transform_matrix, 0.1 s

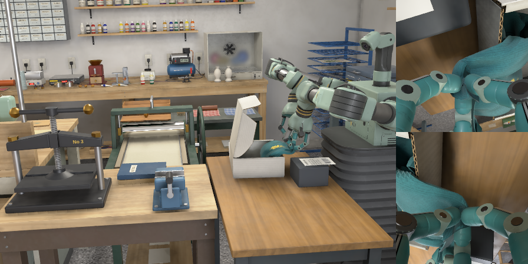R 371 -43 104, 18 30 -94, -90 42 -4, 1, tips 0 -10 143, 7 4 142, -7 4 142. L 388 55 103, 12 -33 -94, 96 26 3, 3, tips 0 11 144, 8 -4 143, -8 -3 143. Base. Camera 870 1631 622, -7 -96 -27, -100 8 -3
right matrix: -0.386 -0.905 0.180 0.371 -0.853 0.424 0.304 -0.043 -0.351 -0.036 -0.936 0.104; gripper: 0.001; thumb: 0.000 -0.010 0.143; index: 0.007 0.004 0.142; middle: -0.007 0.004 0.142
left matrix: -0.238 0.964 0.120 0.388 0.906 0.265 -0.329 0.055 -0.349 0.030 -0.937 0.103; gripper: 0.003; thumb: 0.000 0.011 0.144; index: 0.008 -0.004 0.143; middle: -0.008 -0.003 0.143
base: 0.000 0.000 0.000

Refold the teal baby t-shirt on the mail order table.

right matrix: -0.386 -0.905 0.178 0.369 -0.853 0.424 0.303 -0.043 -0.350 -0.035 -0.936 0.101; thumb: 0.000 0.001 0.137; index: -0.008 -0.004 0.132; middle: 0.008 -0.005 0.132
left matrix: -0.234 0.964 0.127 0.386 0.905 0.264 -0.332 0.056 -0.354 0.037 -0.935 0.100; gripper: 0.002; thumb: 0.000 -0.001 0.137; index: -0.008 0.004 0.132; middle: 0.009 0.005 0.132
